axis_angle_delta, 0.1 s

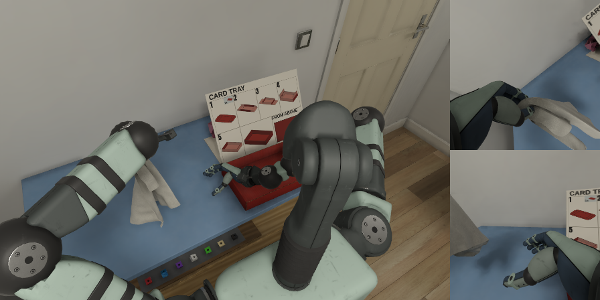R 470 -39 153, 15 80 -57, 99 -13 8, 68, tips 12 1 105, 18 80 106, 3 82 105, -11 82 102. L 474 164 355, 7 -10 -99, -97 -22 -4, 0, tips 14 -37 102, 18 -48 104, 3 -47 104, -10 -45 102. Base. Camera -85 207 911, 62 -33 -71, -47 -88 0

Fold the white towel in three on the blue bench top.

right position: 0.5 0.4 0.7; rotation: 0.81 0.05 -0.58 4.4; gripper: 6.8; thumb: 0.0 0.1 -0.1; index: 0.0 -0.1 -0.1; middle: 0.0 -0.1 0.0; ring: 0.0 -0.2 0.0
left position: 0.0 0.1 0.1; rotation: 0.12 0.09 0.99 7.1; gripper: 0.0; thumb: 0.0 -1.1 -0.5; index: -0.1 0.8 -0.3; middle: 0.0 0.2 -0.1; ring: 0.0 0.0 0.0
base: 0.0 0.0 0.0
